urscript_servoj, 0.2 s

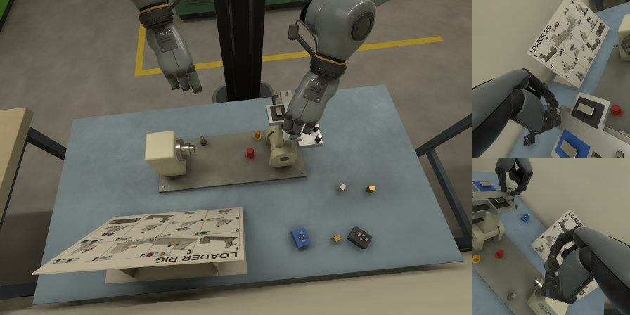R joints -35 137 34 116 -79 32 -143, 495 -171 321, 0 0 -100, 97 26 0, 10, tips 18 28 108, 25 63 109, 6 45 64, -14 43 56. L joints 68 59 -67 110 63 -57 38, 612 63 277, 0 1 -100, -83 56 1, 2, tips 18 -32 123, 24 -57 124, 6 -44 65, -13 -42 58. Torso joints 684. Base. Camera 881 -75 752, -40 -1 -92, 10 99 -5
servoj([-0.6052, 2.3924, 0.5989, 2.0230, -1.3815, 0.5650, -2.4891]) # right
rq_move(230) # right
set_thumb([0.018, 0.028, 0.108]) # right
set_index([0.025, 0.063, 0.109]) # right
set_middle([0.006, 0.045, 0.064]) # right
set_ring([-0.014, 0.043, 0.056]) # right
servoj([1.1905, 1.0220, -1.1703, 1.9234, 1.0965, -0.9985, 0.6586]) # left
rq_move(250) # left
set_thumb([0.018, -0.032, 0.123]) # left
set_index([0.024, -0.057, 0.124]) # left
set_middle([0.006, -0.044, 0.065]) # left
set_ring([-0.013, -0.042, 0.058]) # left
set_torso([0.684])
set_base([0.000, 0.000, 0.0000])

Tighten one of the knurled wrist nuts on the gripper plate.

servoj([-0.6162, 2.4045, 0.6002, 2.0159, -1.3801, 0.5560, -2.4866]) # right
rq_move(255) # right
set_thumb([0.019, 0.033, 0.106]) # right
set_index([0.025, 0.057, 0.106]) # right
set_ring([-0.013, 0.043, 0.056]) # right
servoj([1.2125, 1.0147, -1.1376, 1.7974, 1.4687, -0.9140, 0.0520]) # left
rq_move(255) # left
set_thumb([0.017, -0.042, 0.120]) # left
set_index([0.023, -0.049, 0.121]) # left
set_middle([0.006, -0.045, 0.063]) # left
set_torso([0.686])
set_base([0.000, 0.000, 0.0001])
